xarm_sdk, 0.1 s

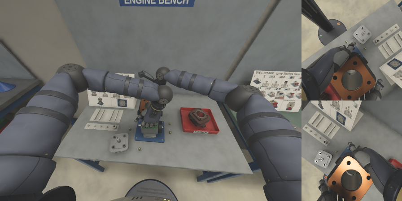R 517 59 240, -65 21 -73, 76 20 -62, 0, tips 64 96 80, 23 81 105, 5 84 111, -13 79 106, -32 69 91. L 479 60 241, 68 23 -70, 73 -18 65, 0, tips 65 -95 80, 22 -81 105, 4 -84 111, -13 -79 106, -32 -69 91. Base. Head 5 46. Camera 136 7 702, 69 6 -72, 8 -100 0
right.set_servo_cartesian([516.8, 58.7, 240.0, -139.9, -16.8, 90.7])
right.set_gripper_position(0)
right.move_thumb(64.0, 95.5, 79.6)
right.move_index(22.9, 80.5, 104.8)
right.move_middle(4.5, 84.2, 110.8)
right.move_ring(-13.4, 78.6, 106.1)
right.move_little(-31.7, 68.8, 91.2)
left.set_servo_cartesian([479.3, 59.9, 240.9, 136.8, -17.1, 91.4])
left.set_gripper_position(0)
left.move_thumb(64.7, -95.3, 80.1)
left.move_index(22.3, -80.6, 104.8)
left.move_middle(4.4, -83.9, 110.7)
left.move_ring(-13.3, -78.6, 105.9)
left.move_little(-31.5, -68.8, 91.3)
base.move(0.0, 0.0, 0.0)
head.move(4.8, 45.7)

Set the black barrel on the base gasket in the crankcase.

right.set_servo_cartesian([514.5, 59.0, 236.7, -141.4, -16.5, 90.8])
right.move_thumb(63.3, 95.5, 80.3)
right.move_index(22.8, 75.0, 102.5)
right.move_middle(4.6, 84.4, 110.8)
right.move_ring(-13.3, 76.5, 106.0)
right.move_little(-30.6, 64.3, 88.9)
left.set_servo_cartesian([479.8, 58.2, 236.8, 136.9, -16.4, 91.8])
left.move_thumb(64.6, -95.3, 80.2)
left.move_index(22.3, -73.4, 101.7)
left.move_middle(4.4, -83.9, 110.6)
left.move_ring(-12.8, -75.4, 106.3)
left.move_little(-31.0, -63.9, 88.6)
